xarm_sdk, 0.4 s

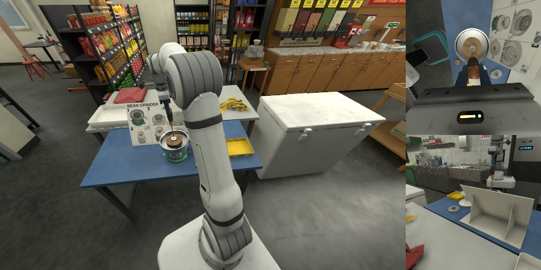R 620 -25 1157, 2 -3 -100, 97 -26 3, 24. Camera -4 111 1558, 64 -35 -68, -48 -88 0
arm.set_servo_cartesian([620.5, -25.3, 1157.3, 178.2, 1.4, 74.9])
arm.set_gripper_position(187)

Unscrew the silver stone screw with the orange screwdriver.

arm.set_servo_cartesian([620.0, -25.4, 1155.2, 178.3, 1.4, 75.0])
arm.set_gripper_position(107)
